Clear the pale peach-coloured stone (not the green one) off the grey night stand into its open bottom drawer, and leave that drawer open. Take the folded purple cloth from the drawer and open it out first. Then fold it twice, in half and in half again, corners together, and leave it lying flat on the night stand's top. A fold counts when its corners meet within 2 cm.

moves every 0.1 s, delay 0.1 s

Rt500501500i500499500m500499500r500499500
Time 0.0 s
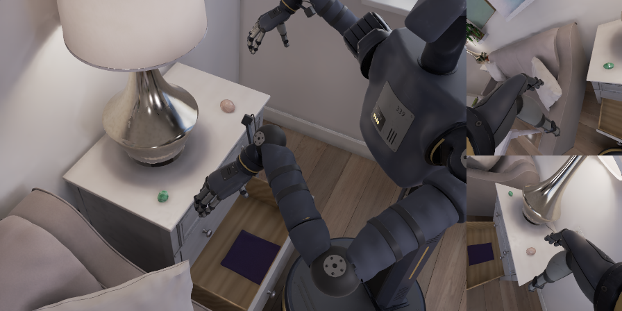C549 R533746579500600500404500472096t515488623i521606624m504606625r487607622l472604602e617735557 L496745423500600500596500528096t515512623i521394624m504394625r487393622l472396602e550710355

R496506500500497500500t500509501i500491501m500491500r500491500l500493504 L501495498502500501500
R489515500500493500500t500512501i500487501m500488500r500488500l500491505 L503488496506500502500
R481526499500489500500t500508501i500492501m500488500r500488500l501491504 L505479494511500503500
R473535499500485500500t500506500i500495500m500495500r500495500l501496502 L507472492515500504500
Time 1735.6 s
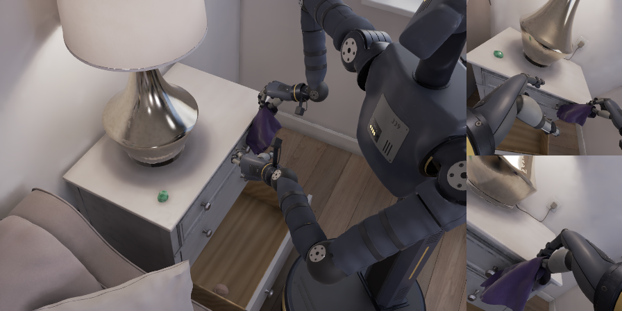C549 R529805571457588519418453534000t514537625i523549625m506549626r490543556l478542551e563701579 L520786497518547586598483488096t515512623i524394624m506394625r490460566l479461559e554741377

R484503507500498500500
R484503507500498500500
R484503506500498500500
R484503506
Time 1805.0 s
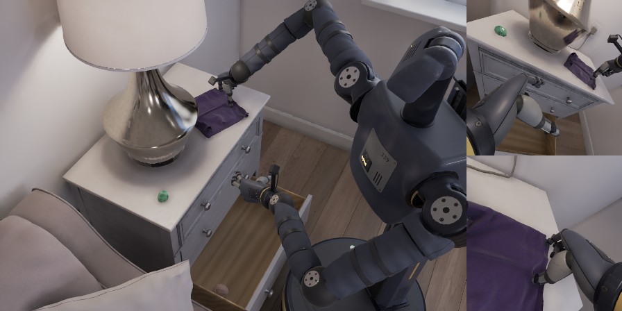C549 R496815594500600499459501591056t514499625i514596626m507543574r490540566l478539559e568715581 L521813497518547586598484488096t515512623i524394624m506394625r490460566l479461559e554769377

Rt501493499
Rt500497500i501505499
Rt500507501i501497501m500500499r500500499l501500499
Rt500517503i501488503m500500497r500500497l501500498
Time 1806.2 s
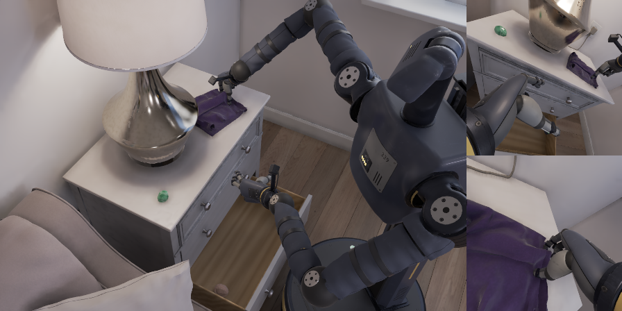C549 R496814594500600499459501591034t515514626i515583628m507544567r490540559l479540554e568715581 L521813497518547586598484488096t515512623i524394624m506394625r490460566l479461559e554769377

R501508499t500494499i500505499m500501498
Rt500496499i500505499m500501501r499502500
R501507500t500498499i500505499m500500503r499501502l500499502
Ri500504499m500499504r500500503l500499503
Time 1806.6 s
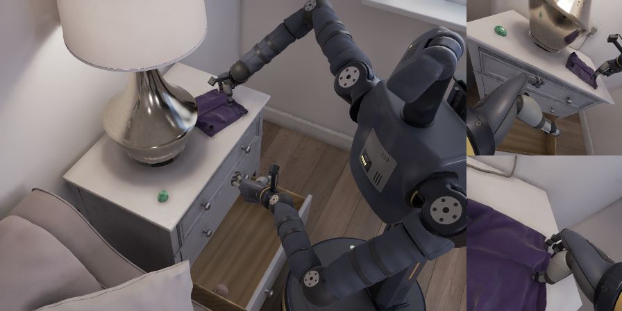C549 R496815594501600500459501591043t515507625i515586626m507544565r490542558l479541553e568715581 L520813497518547586598484488096t515512623i524394624m506394625r490460566l479461559e554769377

Rm500499504r500499503
Rt501500500m500500503r500499503l501500502
Rt501501500i501501500m500500503l501500502
R501502500t500501500r500500502
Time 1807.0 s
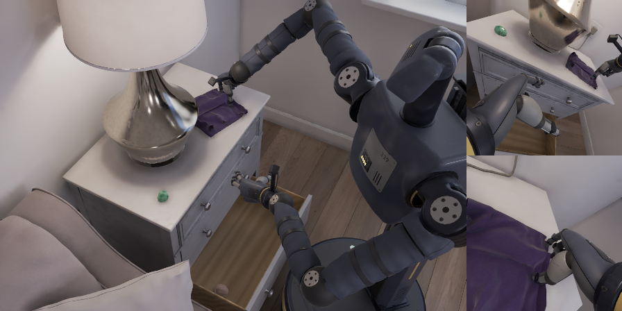C549 R496815594501600499459501591044t515506624i514588626m507543570r490541562l479540556e568715581 L520813497518547586598484488096t515512623i524394624m506394625r490460566l479461559e554769377

R501495500m500500502l500499502
R500488500r500500501
R500482500r500500501
R501480500t500491500i499508500m500500502r500500502l500500502
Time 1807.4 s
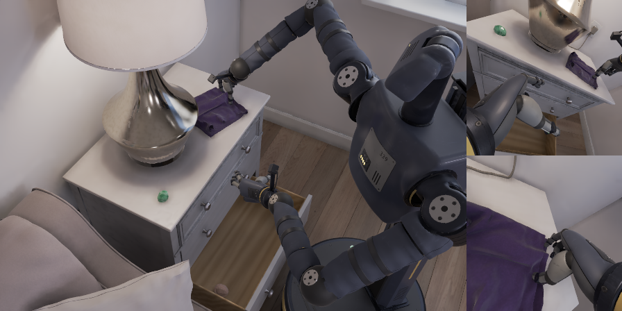C549 R496811594502600499459502591044t515507624i515588626m507543572r490541564l479539558e569714581 L520813497518547586598483488096t515512623i524394624m506394625r490460566l479461559e554769377

R501482500499500500500t500487500i499511500
R499489499
hold
R500500500
